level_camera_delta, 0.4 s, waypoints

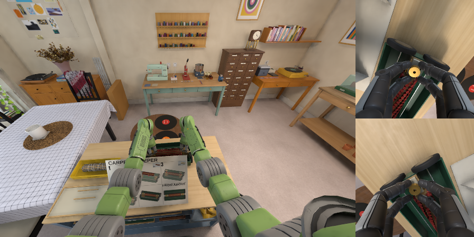R 56 730 517, 0 100 0, -40 0 -92, 12, tips 19 -14 146, 18 14 146, -18 13 146, -18 -14 147. L -187 730 492, 0 100 0, -49 0 87, 13, tips 18 15 146, 18 -14 147, -18 -14 147, -18 14 147. Base. Camera 1702, 0 65 76, 100 0 0

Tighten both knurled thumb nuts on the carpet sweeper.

R500500500500394501501i500500500m500501501r500500500 L501500499500395500501t500500500i500500500m500500500r500501501 B500500500
